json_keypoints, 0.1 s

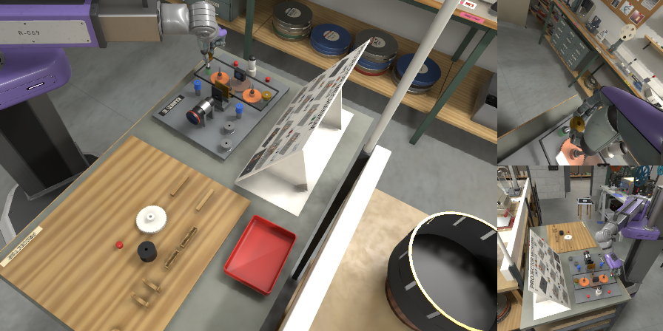R 249 589 91, 0 0 -100, -71 70 0, 21, tips 15 30 121, 24 65 123, 6 66 123, -8 29 64, -17 31 56. Base. Camera 1033 111 842, -42 37 -83, 59 80 6
{"arm": {"points": [248.9, 589.6, 210.7, 263.4, 575.1, 90.7, 234.5, 603.8, 90.7], "thumb": [14.6, 29.6, 121.2], "index": [23.8, 64.6, 122.7], "middle": [6.0, 66.1, 122.5], "ring": [-7.7, 28.8, 63.9], "little": [-16.9, 31.2, 56.0]}, "base": [0.0, 0.0, 0.000]}

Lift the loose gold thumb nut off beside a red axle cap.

{"arm": {"points": [249.0, 589.5, 210.8, 258.2, 580.3, 90.8, 239.8, 598.6, 90.8], "thumb": [16.6, 50.3, 113.2], "index": [22.0, 54.5, 119.5], "middle": [5.6, 56.0, 118.5], "ring": [-7.9, 29.1, 62.9], "little": [-16.5, 31.2, 56.6]}, "base": [0.1, 0.0, 0.000]}
